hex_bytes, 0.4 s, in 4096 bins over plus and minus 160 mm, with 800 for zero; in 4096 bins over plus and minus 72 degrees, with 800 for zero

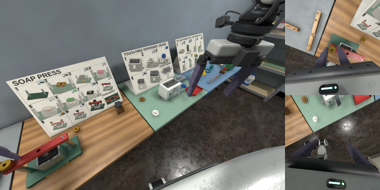R 239 236 257, 0 100 0, 100 0 2, 128. L -435 370 64, 0 100 0, 37 0 93, 38. Base. Camera 1283, 0 70 72, 100 0 0

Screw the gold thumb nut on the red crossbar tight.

8008008008008008000008008008007FD8033D0B41800800800
